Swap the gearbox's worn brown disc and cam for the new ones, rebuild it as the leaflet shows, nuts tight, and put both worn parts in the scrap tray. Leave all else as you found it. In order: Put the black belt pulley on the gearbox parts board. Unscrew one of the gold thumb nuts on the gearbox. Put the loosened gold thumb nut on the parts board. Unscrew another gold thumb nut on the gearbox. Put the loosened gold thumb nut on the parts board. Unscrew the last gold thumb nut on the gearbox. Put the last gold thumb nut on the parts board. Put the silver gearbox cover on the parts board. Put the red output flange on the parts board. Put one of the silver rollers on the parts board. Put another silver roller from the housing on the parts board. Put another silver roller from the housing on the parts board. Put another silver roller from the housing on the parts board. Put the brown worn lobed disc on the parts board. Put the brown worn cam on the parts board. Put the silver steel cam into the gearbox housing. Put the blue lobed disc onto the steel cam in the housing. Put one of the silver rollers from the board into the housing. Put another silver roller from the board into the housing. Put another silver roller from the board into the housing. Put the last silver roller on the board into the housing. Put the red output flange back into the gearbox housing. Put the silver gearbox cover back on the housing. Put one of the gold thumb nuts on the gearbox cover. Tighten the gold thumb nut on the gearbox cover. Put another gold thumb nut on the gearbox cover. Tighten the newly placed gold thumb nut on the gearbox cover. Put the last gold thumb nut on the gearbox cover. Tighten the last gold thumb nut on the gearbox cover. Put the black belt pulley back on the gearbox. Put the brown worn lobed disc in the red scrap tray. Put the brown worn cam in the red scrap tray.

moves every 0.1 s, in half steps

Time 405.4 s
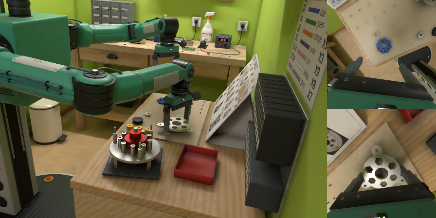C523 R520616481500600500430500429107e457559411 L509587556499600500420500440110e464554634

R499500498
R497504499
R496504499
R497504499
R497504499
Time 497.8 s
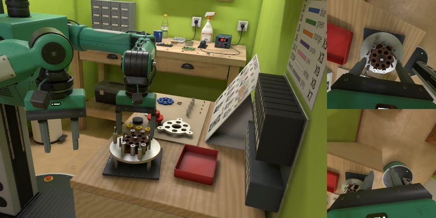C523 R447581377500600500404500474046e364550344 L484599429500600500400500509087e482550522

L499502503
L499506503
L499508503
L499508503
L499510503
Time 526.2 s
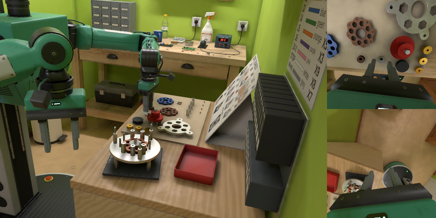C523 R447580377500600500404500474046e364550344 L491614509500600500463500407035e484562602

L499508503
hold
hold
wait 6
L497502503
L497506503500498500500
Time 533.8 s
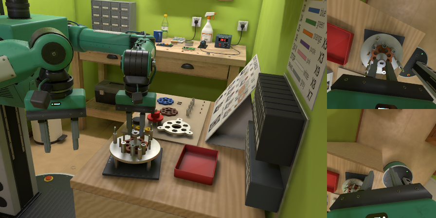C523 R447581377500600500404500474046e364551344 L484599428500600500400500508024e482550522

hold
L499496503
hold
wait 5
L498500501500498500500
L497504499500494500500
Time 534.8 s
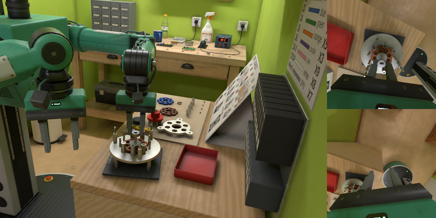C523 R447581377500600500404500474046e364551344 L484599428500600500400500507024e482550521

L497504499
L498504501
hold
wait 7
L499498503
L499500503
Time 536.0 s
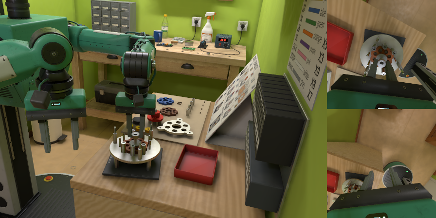C523 R447581377500600500404500474046e364551344 L484600428500600500400500505024e481551521

L499502503
L499502503
L499502503
L499504503
L499504503
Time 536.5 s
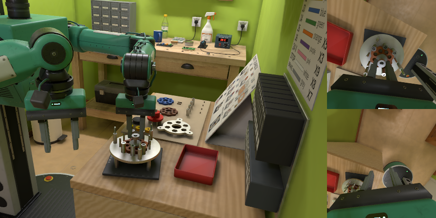C523 R447581377500600500404500474046e364551344 L484601428500600500400500505024e481551521

L499502503
L499502503
L499504503
L499504503
L499502503
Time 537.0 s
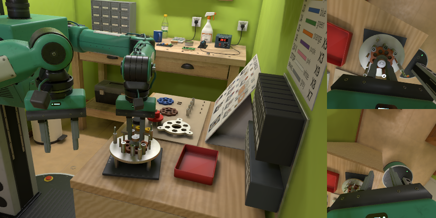C523 R447581377500600500404500474046e364551344 L484602428500600500400500505024e482552521

L498502501
L498502501
L499502503
L499502503
L499502503
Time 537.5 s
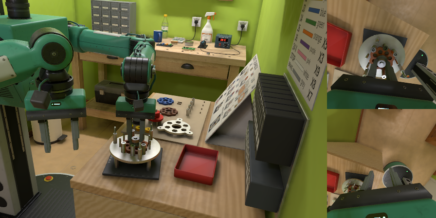C523 R447581377500600500404500474046e364551344 L484603428500600500400500505024e482553521

L499502503
L499502503
L499502503
L499502503
L499502503
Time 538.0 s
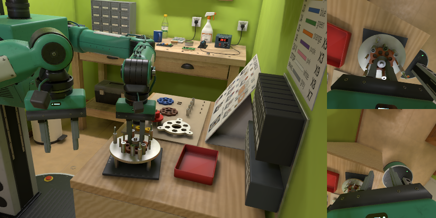C523 R447581377500600500404500474046e364551344 L484604428500600500400500505024e482554521

L499502503
L499504503
L499498503
hold
hold
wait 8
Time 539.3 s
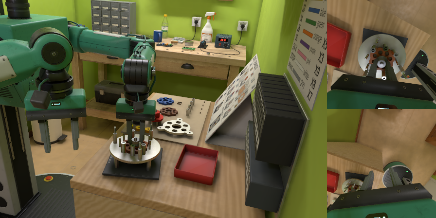C523 R447581377500600500404500474046e364551344 L484604428500600500400500505024e482554521

L499498503500500500514
L499498503500500500510
hold
hold
hold
hold
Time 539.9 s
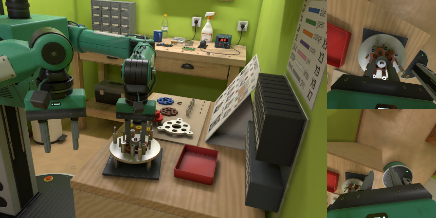C523 R447581377500600500404500474046e364551344 L484605428500600500400500505034e482554521

L501480502
L501460502
L499436503
L496422506500500500505
L499420517500498500500
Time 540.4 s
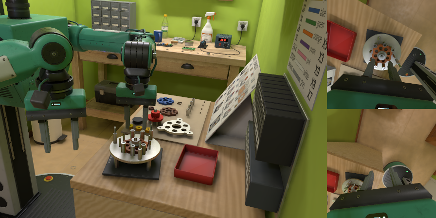C523 R447581377500600500404500474046e364551344 L484591428500600500400500505039e481548521

L504430532500494500500
L511458558500488500500e520478546
L515488577500484500507
L517502587500482500500
L515504588500484500505
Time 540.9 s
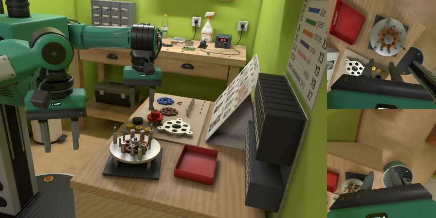C523 R447581377500600500404500474046e364550344 L488584446500600500400500493051e487544535

L516502585501484502500e520506578
L516504585501482502505
L516502585500482500500
L517502587500484500504
L515502588501484502500
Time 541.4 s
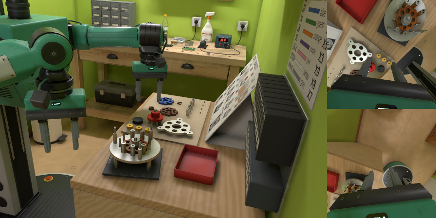C523 R447580377500600500404500474046e364551344 L492585468500600499402500478060e491546558

L514502586503482501505e503504577
L516500585502482499500
L516500585500484500505
L517502587500484500500
L518502587500482500505
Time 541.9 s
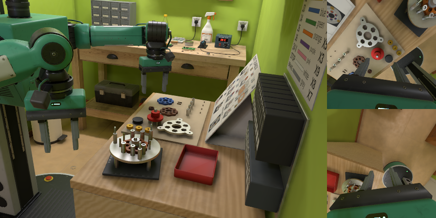C523 R447581377500600500404500474046e364550344 L497586490500600500407500463075e491548579

L518504587500482500500
L516502585501484502505e481502576
L516500585501484502500
L517500587500482500505
L517500587500482500500
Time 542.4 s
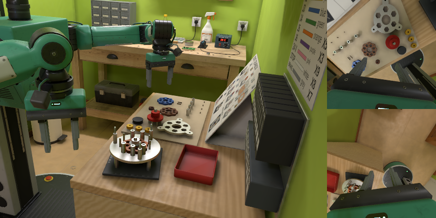C523 R447580377500600500404500474046e364552344 L502587513500600499414500448085e485549601

L515502588502484499504
L514502586502484499500e468500568
L516504585500484500503
L518512585500486500500
L517522583500488500500
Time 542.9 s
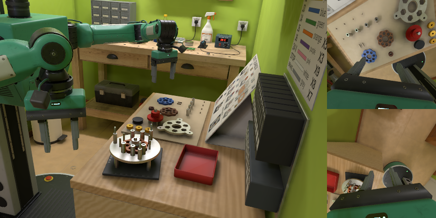C523 R447581377500600500404500474046e364550344 L506589535500600500422500437092e476551619

L515532577
L515544571
L511558558
L508566542
L504568524
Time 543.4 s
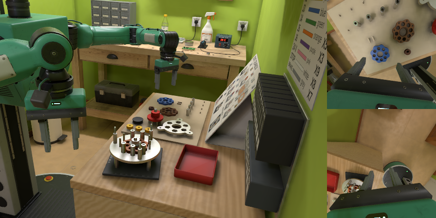C523 R447580377500600500404500474046e364550344 L510603550500600500424500436092e467557631

L501560510e495516504
L498544501
L497528499
L496514501
L498504501
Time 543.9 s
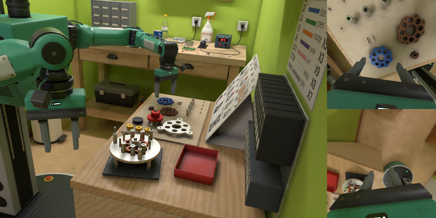C523 R447580377500600500404500474046e364550344 L510613550500600500424500436092e466560632

hold
hold
hold
hold
L498500501
L497500499
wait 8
L499506503
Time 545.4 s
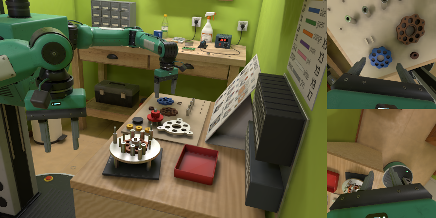C523 R447580377500600500404500474046e364550344 L510613550500600500424500436092e466560632

L499514504
L500518506
L500516506
L499516504
L499518504
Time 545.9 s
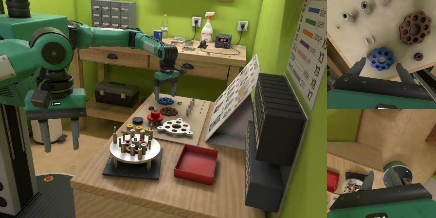C523 R447580377500600500404500474046e364550344 L510617551500600500424500436092e465562633

L499518503
L499516503
L498508501
L498502501
hold
hold
